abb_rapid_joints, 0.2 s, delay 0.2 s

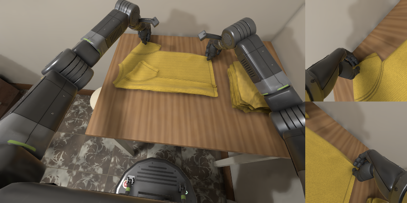R joints 64 27 -45 80 33 -77 33, 665 -192 13, 0 0 -100, 100 0 0, 7, tips 16 41 120, 21 61 123, 4 64 123, -12 64 122, -27 66 109. L joints 81 12 -58 42 51 -58 11, 749 124 14, 0 0 -100, -97 25 -1, 6, tips 16 -42 120, 21 -62 123, 4 -64 123, -12 -64 122, -28 -67 109. Torso joints 191. Base. Camera 141 8 476, 48 7 -87, 12 -99 -2
T_ROB_R: MoveAbsJ [64.4,26.7,-44.6,79.5,32.7,-76.7,33.4], vmax, fine, tool0;
T_ROB_R: g_MoveTo 7.1;
T_ROB_R: Set_thumb [16.5,40.7,120.1];
T_ROB_R: Set_index [21.0,61.4,123.3];
T_ROB_R: Set_middle [4.2,64.1,123.0];
T_ROB_R: Set_ring [-12.2,63.8,121.6];
T_ROB_R: Set_little [-27.2,65.9,109.1];
T_ROB_L: MoveAbsJ [81.0,11.6,-57.8,42.0,50.7,-58.0,11.0], vmax, fine, tool0;
T_ROB_L: g_MoveTo 6.3;
T_ROB_L: Set_thumb [16.4,-41.7,120.4];
T_ROB_L: Set_index [20.7,-61.6,123.3];
T_ROB_L: Set_middle [4.2,-64.4,123.5];
T_ROB_L: Set_ring [-12.3,-64.2,121.8];
T_ROB_L: Set_little [-27.5,-66.5,109.5];
Set_torso [191.1];
Set_base [0.0,0.0,0.0];

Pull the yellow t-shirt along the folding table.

T_ROB_R: MoveAbsJ [63.7,27.1,-44.6,80.5,32.7,-77.1,33.9], vmax, fine, tool0;
T_ROB_R: g_MoveTo 0.0;
T_ROB_R: Set_thumb [16.6,44.5,119.7];
T_ROB_R: Set_index [21.0,56.2,122.3];
T_ROB_R: Set_middle [4.3,59.2,123.3];
T_ROB_R: Set_ring [-12.2,60.1,121.6];
T_ROB_R: Set_little [-27.2,61.8,109.1];
T_ROB_L: MoveAbsJ [80.2,12.5,-57.9,44.0,50.3,-58.6,12.0], vmax, fine, tool0;
T_ROB_L: g_MoveTo 0.0;
T_ROB_L: Set_thumb [16.3,-44.6,119.4];
T_ROB_L: Set_index [20.7,-57.4,123.2];
T_ROB_L: Set_middle [4.2,-60.6,123.5];
T_ROB_L: Set_ring [-12.3,-60.3,121.8];
T_ROB_L: Set_little [-27.5,-62.5,109.5];
